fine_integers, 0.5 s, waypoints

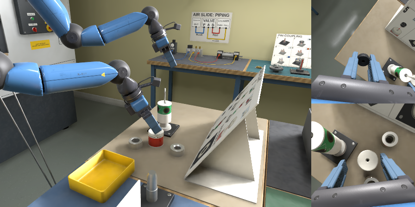R 572 16 928, 50 11 -86, 21 -98 0, 80. L 675 305 1078, 47 -3 -88, -7 -100 0, 27. Base. Camera 527 -702 1296, 7 92 -38, 100 -7 1
57224,1577,92757,-29592,-3083,-8156,7959,67506,30523,107809,30350,-1078,7511,2676,0,0,0

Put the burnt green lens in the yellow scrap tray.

58983,9281,97263,-29311,-4521,-7662,7959,67505,30555,107811,30340,-1073,7515,47,9,-11,-1
